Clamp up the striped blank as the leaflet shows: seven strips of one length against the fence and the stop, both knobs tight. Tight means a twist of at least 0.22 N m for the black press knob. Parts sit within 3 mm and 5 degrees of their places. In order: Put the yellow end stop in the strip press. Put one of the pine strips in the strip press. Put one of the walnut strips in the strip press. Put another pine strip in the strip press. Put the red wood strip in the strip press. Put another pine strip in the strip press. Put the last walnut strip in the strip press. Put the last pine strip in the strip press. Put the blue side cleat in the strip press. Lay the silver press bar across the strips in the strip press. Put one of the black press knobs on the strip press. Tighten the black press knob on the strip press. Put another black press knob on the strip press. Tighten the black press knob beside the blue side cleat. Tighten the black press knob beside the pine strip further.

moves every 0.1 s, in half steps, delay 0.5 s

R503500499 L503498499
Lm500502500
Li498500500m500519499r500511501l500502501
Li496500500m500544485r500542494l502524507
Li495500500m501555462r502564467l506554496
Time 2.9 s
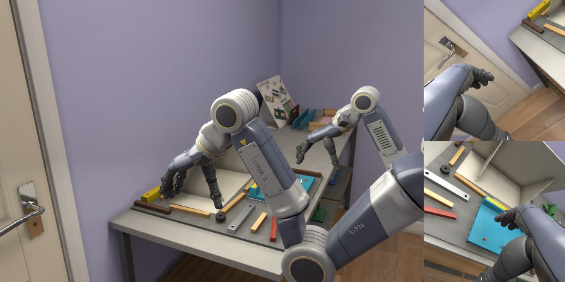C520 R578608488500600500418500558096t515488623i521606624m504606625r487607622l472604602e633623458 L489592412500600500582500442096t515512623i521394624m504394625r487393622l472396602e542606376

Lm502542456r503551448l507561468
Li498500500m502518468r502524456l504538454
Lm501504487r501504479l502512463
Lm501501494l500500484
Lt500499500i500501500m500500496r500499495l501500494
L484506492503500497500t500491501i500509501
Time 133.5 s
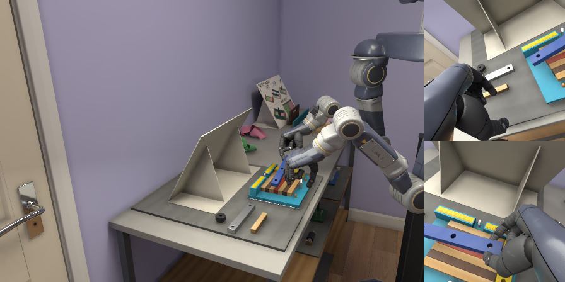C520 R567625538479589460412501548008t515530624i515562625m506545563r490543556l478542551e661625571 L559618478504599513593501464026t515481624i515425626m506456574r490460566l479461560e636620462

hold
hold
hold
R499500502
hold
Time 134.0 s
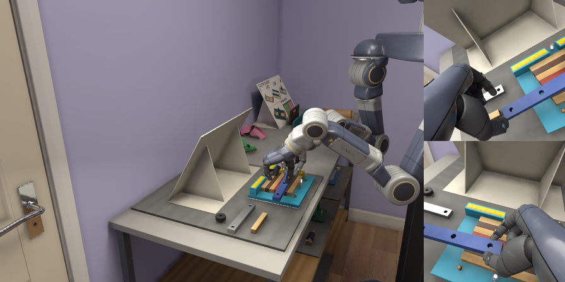C520 R566631524475585453412500548008t515530624i515562625m506545563r490543556l478542551e662624573 L549620490509598515588499452026t515481624i515425626m506456574r490460566l479461560e627616463

hold
hold
R502498501 L500518500
L496538501
L496552499500498500500
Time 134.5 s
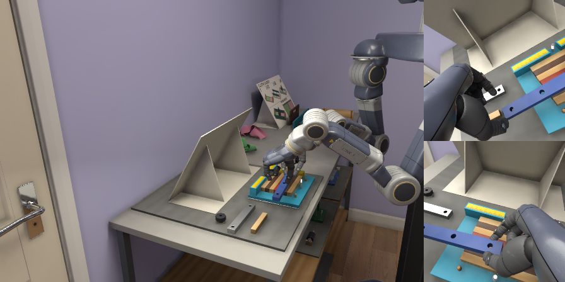C520 R566631524475585453412500548008t515530624i515562625m506545563r490543556l478542551e662624573 L549620489509598515588500452026t515481624i515425626m506456574r490460566l479461560e627616463

L498554499
L501548498
L501534498
L502518501
L502504501
hold
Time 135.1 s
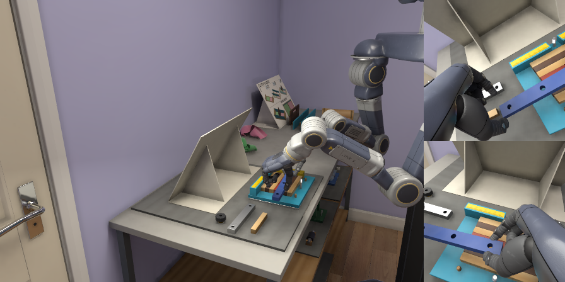C520 R566631524475585453412500548008t515530624i515562625m506545563r490543556l478542551e662624573 L548628489509598515588500453026t515481624i515425626m506456574r490460566l479461560e630618463

hold
hold
hold
L502498501
hold
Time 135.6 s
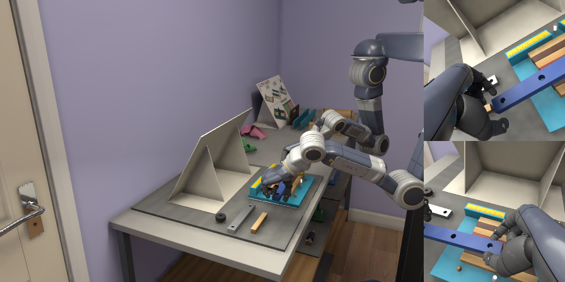C520 R566631524475585453412500548008t515530624i515562625m506545563r490543556l478542551e662624573 L547636489509598515588500453026t515481624i515425626m506456574r490460566l479461560e634619463

hold
L503496503t500494500i500506500
L504494506
Li500506500
Lt500495500i500506500
Lt500496500i500506500
Lt500496500i500506500
Lt500496500i500506500
Rt505531487 Lt500495500i500502500
Lt501488497i502513496m500500499r500500499l500500499
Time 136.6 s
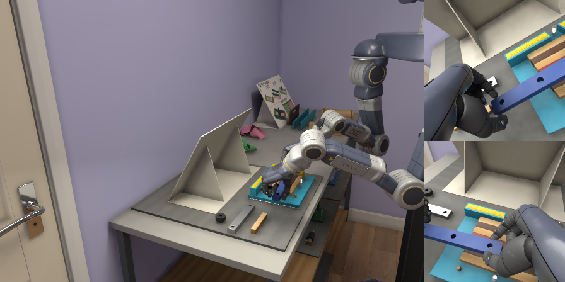C520 R566631524475585453412500548008t515530624i515562625m506545563r490543556l478542551e662624573 L548635490509598515588500453017t515476624i515431626m506456574r490460566l479461560e634619463

Lt502477492i504525490m500500497r500500497l500500497
Lt504468485i507534483l501500497
Lm500500497r500500497
Lt504467486i507534484m500500497r500500497l501499497
Lm500500497
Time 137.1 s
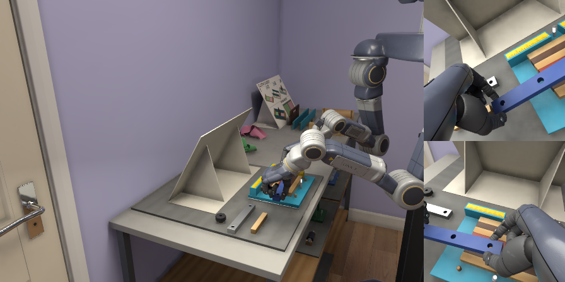C520 R566631524475585453412500548008t515530624i516562625m506545563r490543556l478542551e662624573 L548635490509598515588500453011t515472625i515436626m506456574r490460566l479461560e634619463

Lt503467486m500500497r500500497
Rt503524492i504475490 Lm500500497r500499497l500500498
Rt501508498i501491498
R502498501t499499500i497501500 Lm500500497r500499497l500500498
Rt498498500i495502500
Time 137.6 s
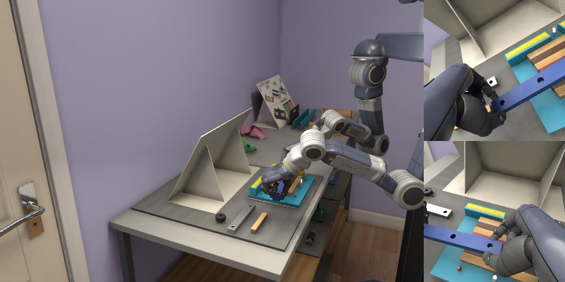C520 R566631524475585453412500548008t515530624i516562625m506545563r490543556l478542551e662624573 L548635490509598515588500453009t515470624i515438625m507456570r490460562l479460555e634619463

Rt500497499i499503499 Lm500500497r500499498l500499499
Rt500497499i499503499
Rt500489500i499511500m500499505r500498504l500499504
Rt500491500i499509500m500498507l500499503 Lm500499499r500499499l500499499
Rt500494501m500499508r500498507l501498506
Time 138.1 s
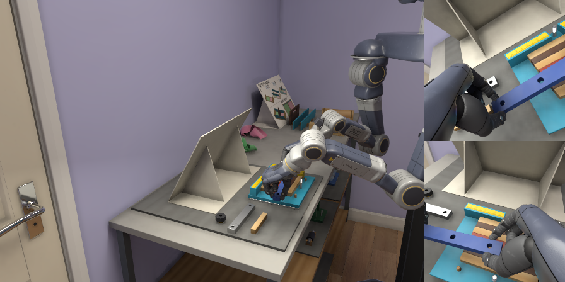C520 R566631524475585453412500548011t515528624i516564626m506545563r490543556l478542551e662624573 L548635490509598515588500453009t515471624i515438626m507456566r490459558l479460552e634619463

Rm500500506r500500504l500500503
Rm500500505r500500503l500500503
R502498501r500500502l500500502
R504494501r500500502
R506476508r500500502
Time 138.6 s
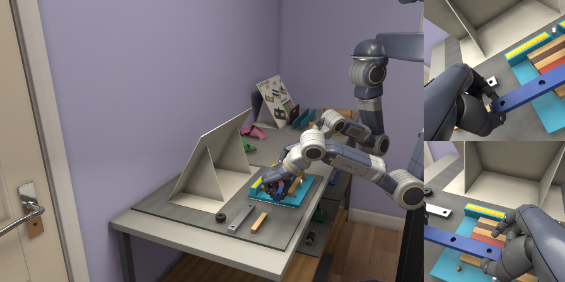C520 R566631524475585453412500548025t515518624i515574625m506544568r490541559l478540554e662624573 L548635490509598515588500453009t515471624i515438626m507455563r490458556l478459551e634619463

R507458517r500500502l501500501
R510458533502498501500
R508466553503496499500r500499501 L504496501
R499472580505494497500l500499501 L510480509
R489474604509492497500 L518464521
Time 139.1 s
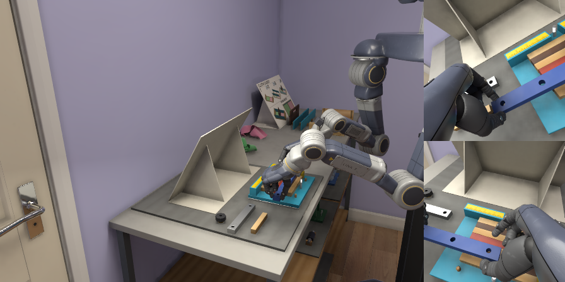C520 R566629525475585453412500548026t515518625i515575625m506543574r490541564l478540558e662624573 L548635490509598515588500453009t515471624i515438626m507455563r490457556l478458551e634619463

R479480615512490496500 L537470533499500502500
R472488617512490496500 L556486542499502504500
R469490618511490497500 L562494543499502504500
R469490620511490497500 L558496542
R469492620512488496500 L546500538
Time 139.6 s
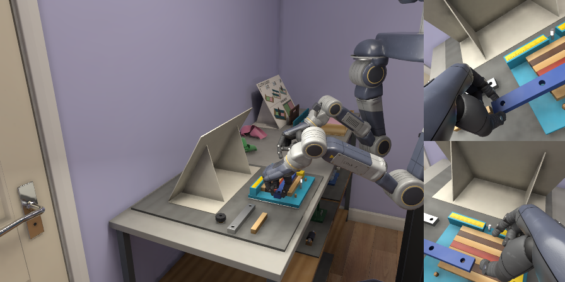C520 R567620540477586455411500545026t515518625i515575625m506543574r490540566l479539559e662624571 L549632491508598515588500453009t515471624i515438626m507455563r490457556l478458551e633619464

R468492618512488496500 L534504532498502499500
R466490617512490496500e408484541 L517504518
R468488616512490496500e415478552
R469488612512490496500
R472488604511492497500 L503498497502500501500
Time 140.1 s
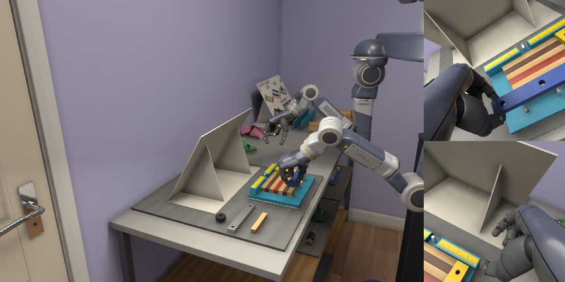C520 R559617574485591462407499536026t515518625i515575625m506543574r490540566l479539560e645627566 L563629502506599514588502452009t515471624i515438626m507455563r490457556l478458551e642623465

R479490584511494499500
R488494557509496499500
R495496528504498499500 L503498499
Lt505466486i507533484
R503498499
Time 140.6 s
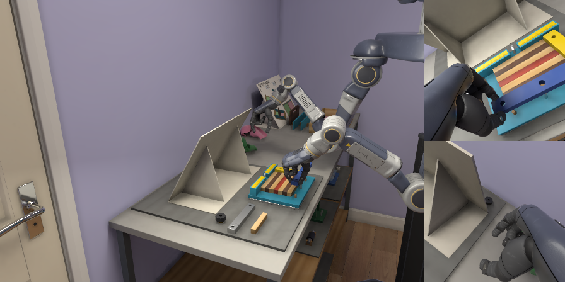C520 R549614606492595470403500526026t515518625i515575625m506543574r490540566l479539560e619621578 L566630506506599513588501452009t515471624i515438626m507455563r490457556l478458551e645624466

hold
hold
hold
R503498497
R504496495
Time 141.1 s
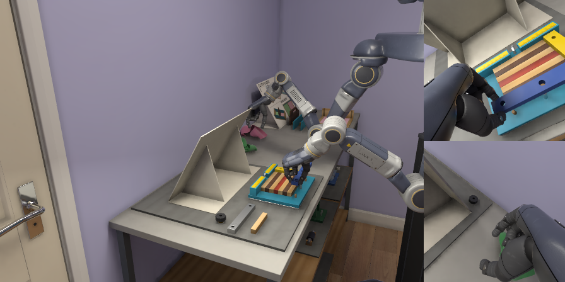C520 R547614618494596474403500523026t515518625i515575625m506543574r490540566l479539560e612617585 L566630506506599514588502452009t515471624i515438626m507455563r490457556l478458551e645624466

hold
hold
hold
L503502499
L503506499497500501500
L503508499497498503500
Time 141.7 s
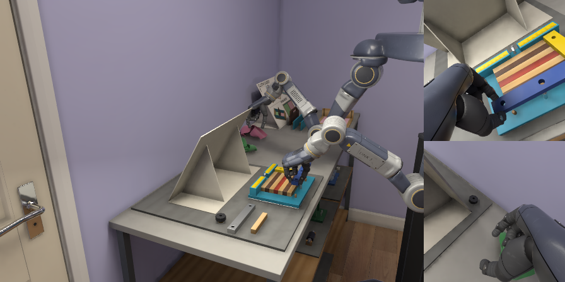C520 R547613617494596474403500523026t515518625i515575625m506543574r490540566l479539560e612617585 L566630506506599514588502452009t515471624i515438626m507455563r490457556l478458551e645624466

L502510501497498503500
L503510499
L503508499497500501500
L503508497
L503510499
L501510498
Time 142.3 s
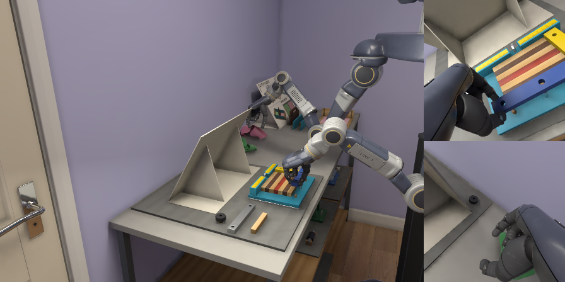C520 R547613617494596474403500523026t515518625i515575625m506543574r490540566l479539560e612617585 L566631506504599512588502452009t515471624i515438626m507455563r490457556l478458551e646624466

L503508499
L503508497
L503510497
L503510499
L503508499
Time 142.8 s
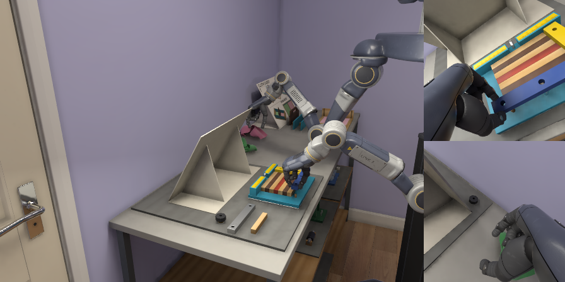C520 R547613617494596474403500523026t515518625i515575625m506543574r490540566l479539560e612617585 L566634506504599511588502452009t515471624i515438626m507455563r490457556l478458551e648624466

L503508499
L501510498
L501510498
L503510499
L503510499
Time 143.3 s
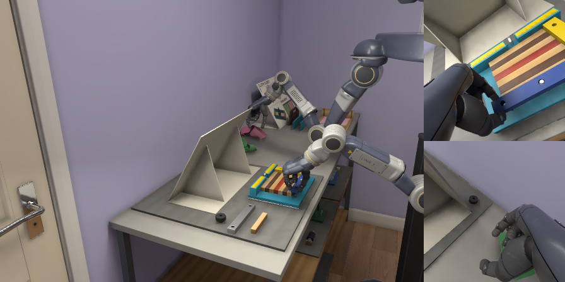C520 R547613617494596474403500523026t515518625i515575625m506543574r490540566l479539560e612617585 L566637506504599511588502453009t515471624i515438626m507455563r490457556l478458551e650625465

L503510499
L503510499
L503510499
L503510499
L503510499
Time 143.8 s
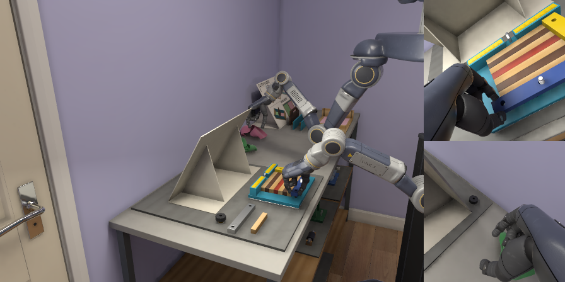C520 R547613617494596474403500523026t515518625i515575625m506543574r490540566l479539560e612617585 L566640506504599511588502452009t515471624i515438626m507455563r490457556l478458551e651625465

L503506499
L503504499
hold
hold
L503500499
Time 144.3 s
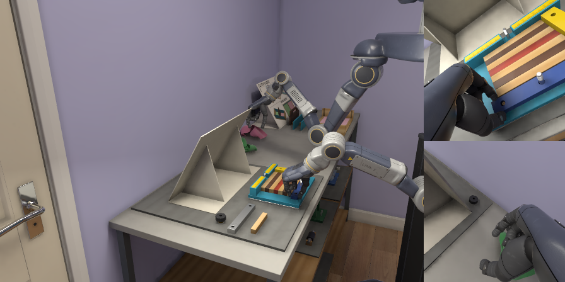C520 R547613617494596474403500523026t515518625i515575625m506543574r490540566l479539560e612617585 L566643506504599511588502452009t515471624i515438626m507455563r490457556l478458551e653625465

hold
hold
hold
L503498499
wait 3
L503500499t502476492i504524490
L503502499t500493498i501507498
L503504499t500501500i500499500
Lt500502500i500498500
Lt500503500i500497500
Lt500504500i500496500m500500501
Lt500507500i500492499m500499504r500502503l500501501
Lm500501506r500502506l501502505
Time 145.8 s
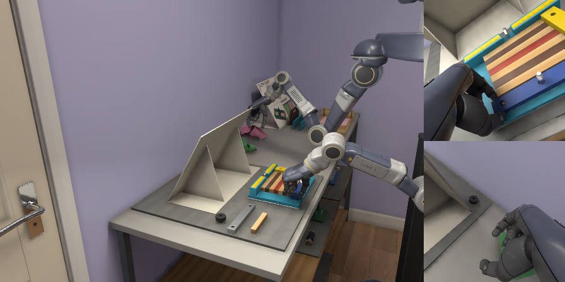C520 R547613617494596474403500523026t515518625i515575625m506543574r490540566l479539560e612617585 L566643506504599511588502453010t515471624i515438626m507455563r490457556l478458551e653625465

Lt500506500i500494499m500500506r500501505l500502504
Lt500505501i500497500m499501505r500500503l500501503
Lt500500501m499501505r500500502l500501505
Lt500494500i500502500r500501505
Lt501483497i501513498m500501500r500500502l501500501
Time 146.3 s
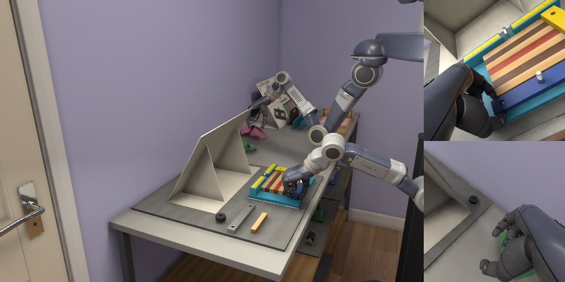C520 R547613617494596474403500523026t515518625i515575625m506543574r490540566l479539560e612617585 L566644506504599511588502453016t515474624i515432626m507455564r490458556l478459551e653626465

Lt501483496i502515497m500500497r500500497l501499497
L501496498t501483496i502515497r500500497l501499497
R501500498 L497480497t500502500i499494502m500500502r500500502l500500502
L495464496i499493502m500500502r499499504l500500502
L497462495t499506501i498492502m500500502r499499503
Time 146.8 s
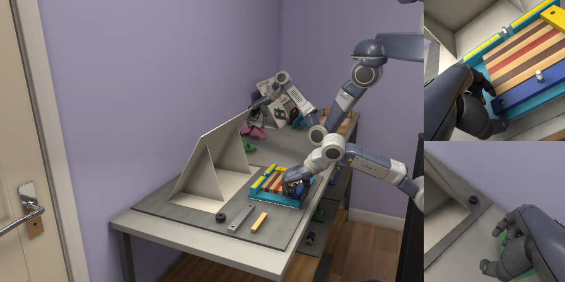C520 R547613617494596474403500523026t515518625i515575625m506543574r490540566l479539560e612617585 L566644506504599511588502453022t515479625i515427625m506456573r490460563l478461558e653626465

L500470494i499497500m500500502r500500502l500500502
L502482494t500501500i500501499m500500502
Li500502499
Li500501500
hold
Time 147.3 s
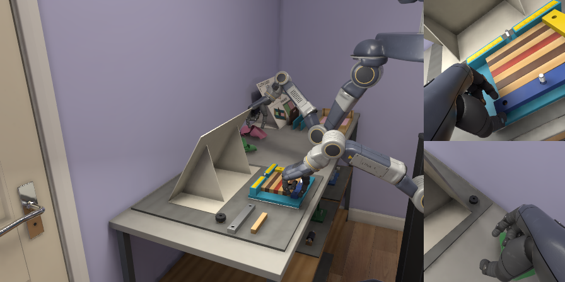C520 R547614617494596474403500523026t515518625i515575625m506543574r490540566l479539560e612617585 L566640505504599511588502453015t515474624i515431625m506457572r490460564l479461558e651625465

L499494497t500504500i500496500
L487474494
L470460484497500501500
L435474468495500503500i500499500
R503498499 L406496454493500502500
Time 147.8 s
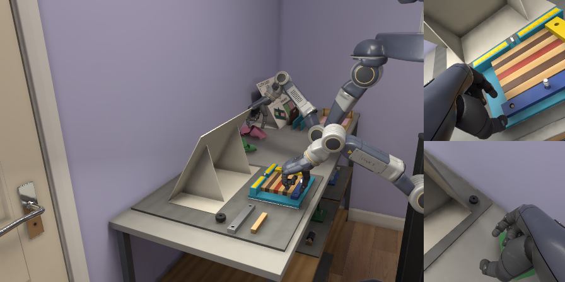C520 R547614617494596474403500523026t515518625i515575625m506543574r490540566l479539560e612617585 L565636504504599511588502453019t515477624i515429625m506457574r490460566l479461560e649625465

L391508447493500502500
L387512446492500504500
L389516447492500504500
L399520450492500504500
L424526462494500504500
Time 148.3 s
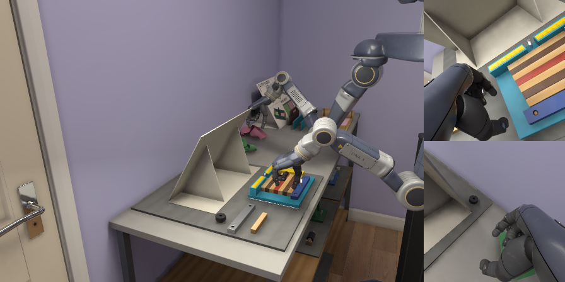C520 R547614617494596474403500523026t515518625i515575625m506543574r490540566l479539560e612617585 L554631499503600508588501452025t515481624i515426625m506457574r490460566l479461560e640622466

L454530474
L482518486499498504500
hold
L504500499
hold
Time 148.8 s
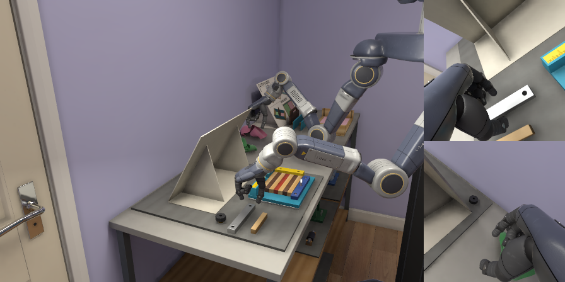C520 R547614617494596474403500523026t515518625i515575625m506543574r490540566l479539560e612617585 L524635486502600501588499452025t515481624i515425625m506457574r490460566l479461560e619610463

hold
L503502499
L501518498
L501536496
L501544496
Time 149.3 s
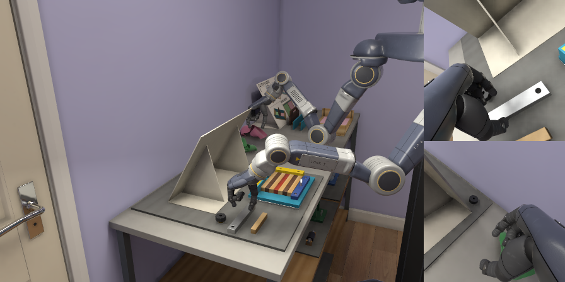C520 R547613617494596474403500523026t515518625i515575625m506543574r490540566l479539560e612617585 L520639483500600500588500453025t515481624i515426625m506457574r490460566l479461560e616607462

L501540496499500502500
L503522497
hold
hold
hold
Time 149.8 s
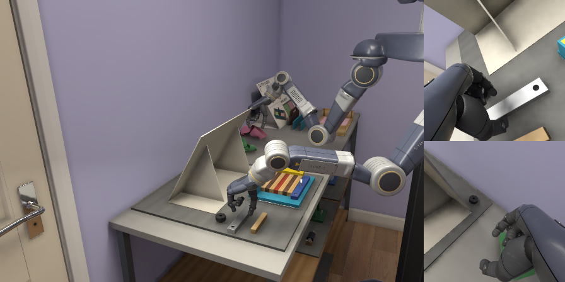C520 R547614617494596474403500523026t515518625i515575625m506543574r490540566l479539560e612617585 L519645483500600500588500453025t515481624i515426625m506457574r490460566l479461560e616608462

hold
L503502497
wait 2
Lt500496500i500504500
Lt500495500
Li500505500
Lt500496500i500505500
Lt500496500i500505500
Lt500496500i500505500
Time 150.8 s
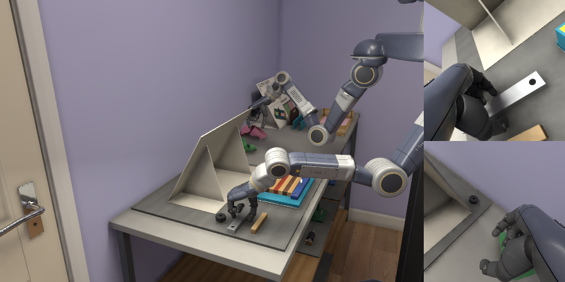C520 R547613617494596474403500523026t515518625i515575625m506543574r490540566l479539560e612617585 L519649483499600500588500453025t515481624i515425625m506457574r490460566l479461560e617609462

Lt500496500i500505500
Lt500496500i500506500
Lt500496500i500506500
Lt500501500i501507500
Lt500498500i501504499
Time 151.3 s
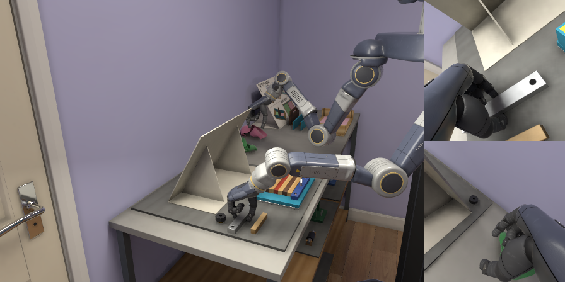C520 R547614617494596474403500523026t515518625i515575625m506543574r490540566l479539560e612617585 L519649482499600500588500453017t515476624i515431626m506457574r490460566l479461560e617609462

Lt501486496i502515495m500500499r500500498l500500498
Lt502473491i504526489m500500497r500500497
Lt504465485i506533484l501500497
Li506532485m500500497r500500497
Lm500500497r500500497l501499497
Lt503467486m500500497r500500497
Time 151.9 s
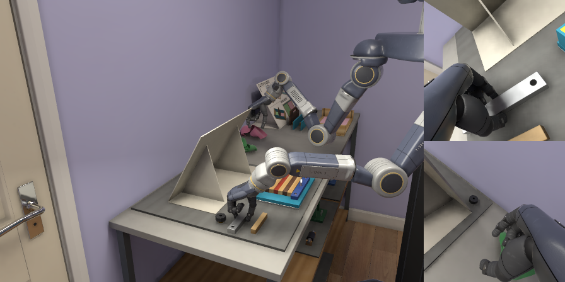C520 R547613617494596474403500523026t515518625i515575625m506543574r490540566l479539560e612617585 L519648483499600500588501453013t515474625i515435626m506457574r490460566l479461560e618609462

Lm500500497r500500497l500500498
L504498501500502500500m500500497r500500497l500500498
L510474508500508500500
L519448519500518500500t504467486m500500497r500499497l500499498
L537436542502538501500
